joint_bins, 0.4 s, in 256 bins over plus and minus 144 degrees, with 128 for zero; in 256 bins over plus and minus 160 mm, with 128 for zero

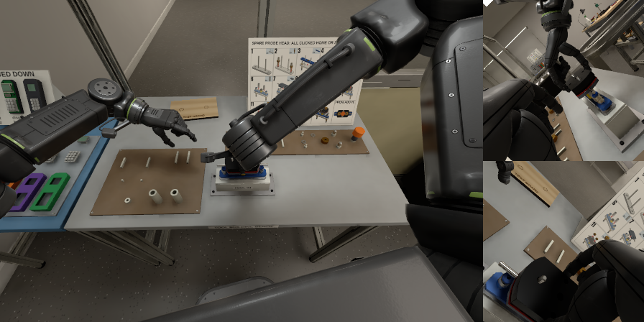R joints 123 23 -130 134 61 -71 127, 425 -88 124, 0 -1 -100, 98 -22 0, 33, tips 13 7 105, 14 70 105, 6 36 53, -8 34 48, -17 32 45. L joints 78 34 -85 71 144 -74 -87, 518 61 133, -15 -40 -90, 32 84 -43, 46, tips 12 1 103, 13 -79 103, 5 -36 62, -8 -33 55, -18 -32 50. Torso joints 740. Base. Head -13 53. Camera 127 -16 535, 58 -14 -80, -23 -97 0

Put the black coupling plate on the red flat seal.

128 128 128 128 128 128 128 87 126 102 133 126 152 134 128 128 128 128 128 128 128 128 128 128 128 128 128 128 128 128 144 128 128 128 128 128 128 128 128 128 128 128 128 128 128 128 128 128 128 128 128 128
